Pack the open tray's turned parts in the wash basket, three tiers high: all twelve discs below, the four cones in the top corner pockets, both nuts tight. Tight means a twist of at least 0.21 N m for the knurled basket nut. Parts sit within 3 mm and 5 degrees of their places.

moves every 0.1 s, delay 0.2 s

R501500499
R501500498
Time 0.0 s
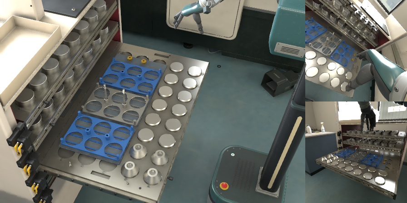C547 R540753594500600499406500534096t515488623i521606624m504606625r487607622l472604602e609729651

R501501498
R501504496499500501500
R501508495e506510497
R502511494498501501500e507515495
R502514493498501501500e509517494
R503517492497501502500e512519493
R504520491497502502500e515522491
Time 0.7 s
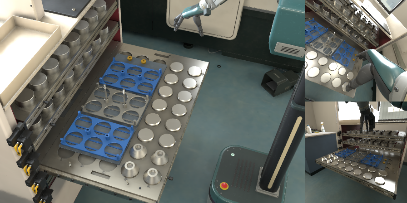C547 R540756593499600498406500535096t515488623i521606624m504606625r487607622l472604602e611733650

R506522490496502502500e518525489
R508524490496503502500e521526487
R510526489496503502500e524527485
R512527489496504502500e527527483
R514528490496505502500e531527482
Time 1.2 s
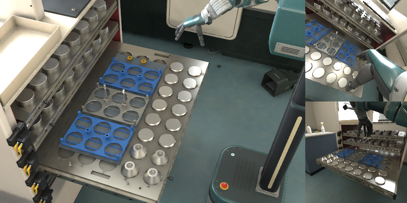C547 R542767588496600491408499538096t515488623i521606624m504606625r487607622l472604602e619745645

R516529491497505502500e535525480
R519529492497505501500e538523478
R522530493498506501500e541521477
R525529494499507501500e543518476
R528527495500507500500e545514475
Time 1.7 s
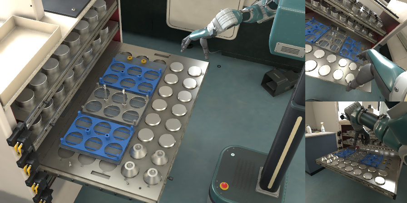C547 R549781584492598485411500545096t515488623i521606624m504606625r487607622l472604602e635758634

R530526496500507499500e546510474
R531525497501507499500e547506474
R533524499502507499500e546502475
R535522500503507498500e545498476
R536519500503506498500e543495476
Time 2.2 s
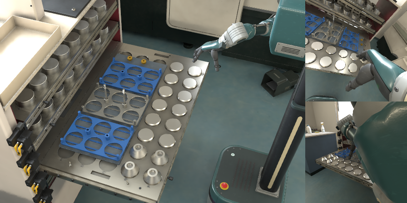C547 R564795582490598485417501556096t515488623i521606624m504606625r487607622l472604602e658765621

R535516500504505497500e541492477
R534515501504504497500e538489479
R532512501504504497500e534487481
R530510501504504497500e531487483
R528508501504503497500e527487484
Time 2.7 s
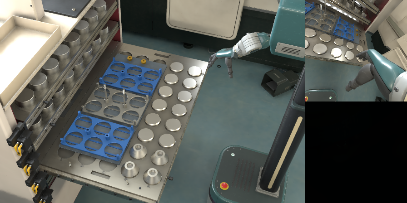C547 R582805583493599491423501564096t515488623i521606624m504606625r487607622l472604602e679762609

R525507502504502497500e523487487
R521505501504501497500e519488489
R516504501503501497500e514490491
R511503500502501498500e510493494
R507502500e506495497
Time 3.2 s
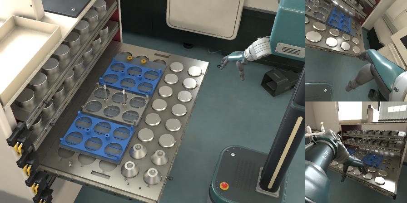C547 R596809584498600498427500568096t515488623i521606624m504606625r487607622l472604602e693756601

hold
hold
hold
hold
hold
R499500498
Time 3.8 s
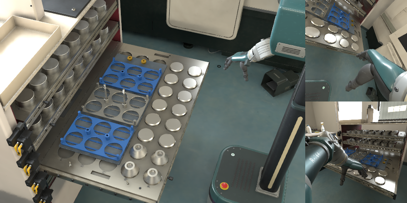C547 R600810585500600500427500569096t515488623i521606624m504606625r487607622l472604602e696753599

hold
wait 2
B502502500
B507508501
B514517502
B521527504
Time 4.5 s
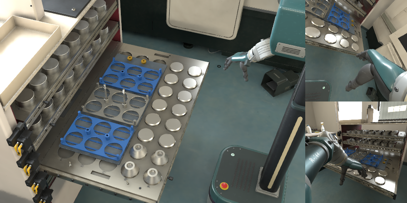C547 R600810584499600500427500569096t515488623i521606624m504606625r487607622l472604602e695754599

B528535505
B534541505
B538546506
B541550506
B543553507
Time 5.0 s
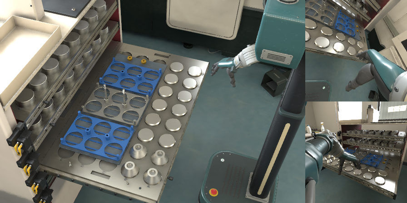C547 R580810573500600500426500568096t515488623i521606624m504606625r487607622l472604602e679754590

B544554507
B544554507
B542552507
B540549506
B536544506
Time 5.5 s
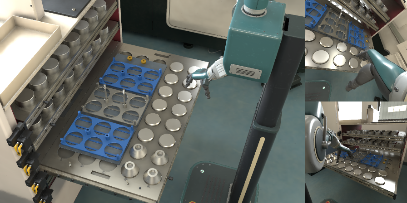C547 R549810553500600500425500566096t515488623i521606624m504606625r487607622l472604602e647754573

B531538505
B525531504
B519523503
B512514502
B505506501
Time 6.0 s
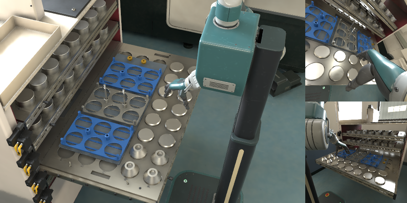C547 R526810538500600500423500564096t515488623i521606624m504606625r487607622l472604602e622754559

hold
hold
hold
hold
hold
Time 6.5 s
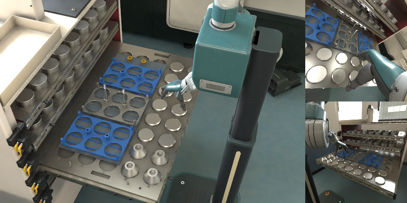C547 R524810537500600499423500564096t515488623i521606624m504606625r487607622l472604602e618754557

hold
hold
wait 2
Ri501500500r500492501l500499501
Ri502500500m501500500r500462496l502480507
Ri502500500m502500500r502437471l505448498
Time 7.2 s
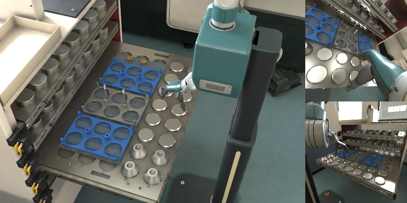C547 R523810536500600500423500564096t515488623i521606624m504606625r487607622l472604602e618754556

Rm502500500r502447450l507438471
Rr502474452l505459452
Rl502486462
Rr501500491l500500483
hold
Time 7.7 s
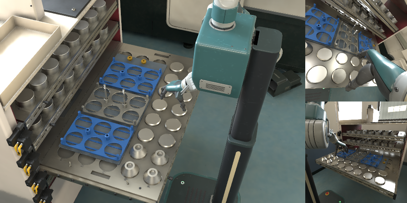C547 R523810536500600500423500564096t515488623i523606624m506606625r489540572l479538569e618754556

R500504499500501500500t500505501i501492501m500495500r500500498l501501497
R500512499500504500500
R501520498500508500500t500504501i500493501m500495500
R501526496500512500500t500505500i500498500m500495500
R502529495501515500500t500504501m500499500
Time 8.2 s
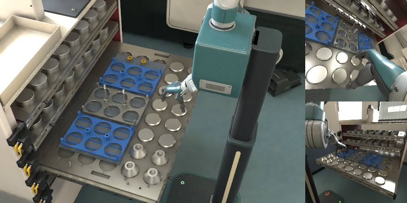C547 R524813536500600499426500567093t515492624i524598625m506602625r490540566l479539559e618754555

R503530495501517500500t500514502i500494501m500495501r500500498l500500499e495510471
R504530496501516501500t500503500i500499500m500498500r501500500l500500501
R503529496500515501500t500510501i500495501m500494500r500500499l500500499
R502526497500512500500t500494498i500503499m500500499r500500501l500500501
R500521498500509500500t500495499
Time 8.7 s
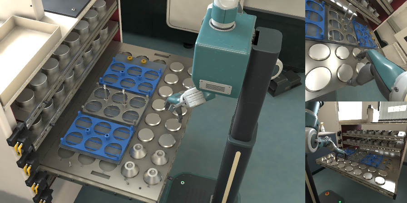C547 R525828534499600500446499584078t515502625i524594626m506597626r490540565l479539559e616759541

R500514499500505500500t500493499
hold
hold
R499500500
hold
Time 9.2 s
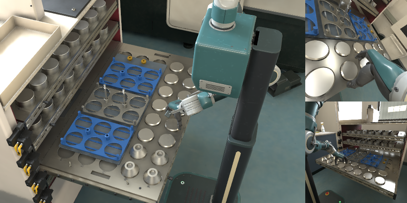C547 R526836534499600500456500590085t515497624i524596625m506597625r490540566l478539560e613761534

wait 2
R500507500501500499500
R499513500e494504502
R499516499e492506508
R499515499t500502500i500498500m500498500e493505509
R500512500t500505501i500497501m500497501l500500499
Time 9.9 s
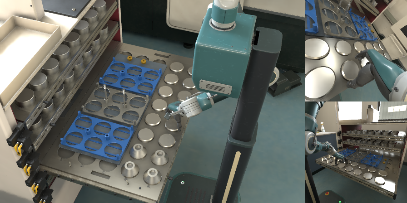C547 R525839534500600501456499590085t515497624i524596625m506597625r490540566l478539560e612762535

R500507499t500502500i500499500m500498500
R499503499
Rl501500500
hold
Rt500502500i500497500m500497500
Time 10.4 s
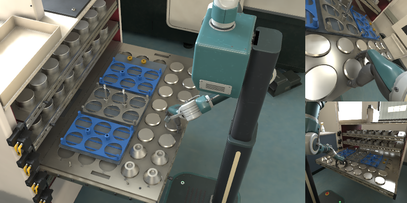C547 R525844534500600501456499590080t515499625i524595625m506594625r490540566l478539559e610764537

Rt500508500i500491500m500491500
Rt500502500i500499500m500499500
R500501499t500511500i500495500m500495500r500500499l500500499
Rt501523499i499489500m500490499r500500497l500500498
Rt502537496i499482500m500483498l500500497
R499501500501500500500t502537495i499482500m500484498r500500497
Rt503539494i499480499m500482497r500500497l501501498
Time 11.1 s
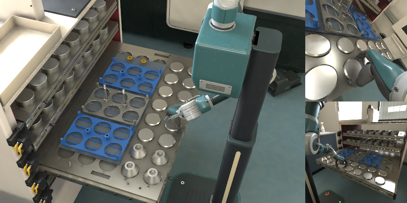C547 R525844534500600500456500590070t515504624i524589625m506589625r490540565l479539558e610764537

Rr500500497l501501498
Rr500500497l501501498
R499500500r500500497l500500498
R499491500
R496480501501498500500r500501498l500500498
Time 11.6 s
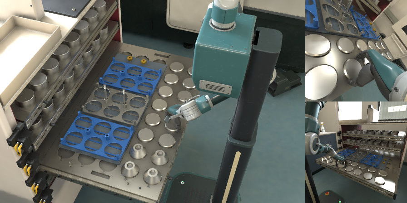C547 R525844534500600500456499590068t515505625i524588626m506587625r490540560l479540555e610764536

R482472504500493500500
R467470507500488500500
R455474510500483500500r499501499l500501499e477512526
R451481510500481500500e471513531
R451486510500480500500e467512532
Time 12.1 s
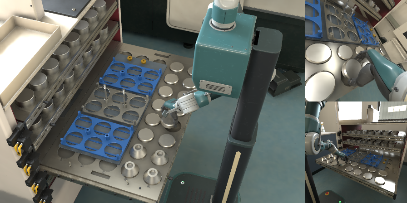C547 R519834535500600501448499585068t515505625i524588626m506587625r490541558l479540552e609764540

R452489510500480501500i498480498r500501499l500501499e466509531
R451492510500480501500e464507532
R451495511500480500500
R451500511500482500500
R455505510499484501500
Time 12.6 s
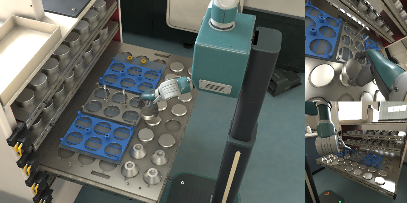C547 R494827541499600501422499562068t515505625i524588625m506587625r490542556l478542551e592770555

R470511506499489501500
R487514502500493500500
R498511499500497500500
hold
hold
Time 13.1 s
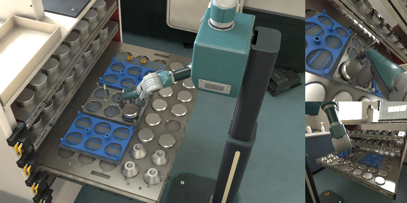C547 R475831545499600500409499541068t515505625i524588625m506587625r490542556l478542551e576771564

hold
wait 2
R501499499
R502499499
hold
hold
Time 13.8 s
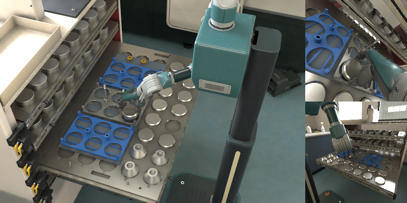C547 R475832545499600500408499540068t515505625i524588625m506587625r490542556l478542551e576771564

hold
R501503499
R500508498
R500511498
R500510498
R501508499
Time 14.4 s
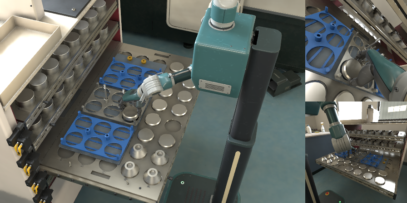C547 R475835545499600500408499540068t515505625i524588625m506587625r490542556l478542551e576771564

R501506499t502530496i498485499m500487498r500501500
R500503499t501510500i499495500m500495500
Rt500499500i500501500m500501500r500499500
Rt500499500m500501500r500499500
Rt500499500i500502500m500502500
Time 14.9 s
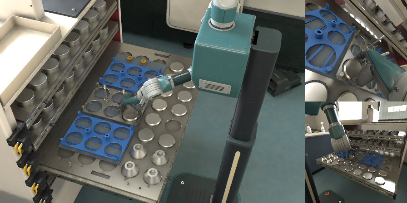C547 R475839545499600500408499540070t515503625i524589625m506588625r490542556l478542551e576772562

Rt500499500i500502500m500502500
R501500499t500495500i500506500m500506500r500500501l500499501
Rt500494500i500506500m500507500r500498503
Rt500496500r500499506l501498505
Rr500499504l501499503
Rr500500503l501499506
Rr500500502l500499504
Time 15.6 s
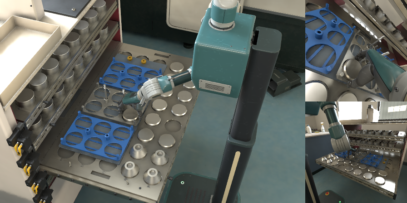C547 R475839545499600500408499540085t515496624i524596625m506596625r490540559l478541553e576772562

Rr500500502l500499504
Rr500500502l500500502
R501498499r500500502
R502490499r500500502e501498506
R505482498500502500500r500500502e505497506
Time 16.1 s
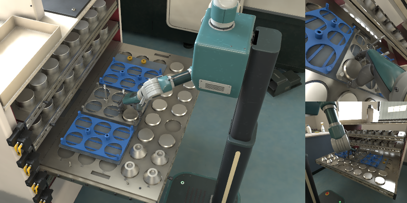C547 R475839545499600500408499540086t515496624i524597625m506597625r490540564l478539559e576772562

R518477494500506500500
R534478491500511500500
R546482491500515500500
R551486494501518500500
R551491499501519500500e543489482
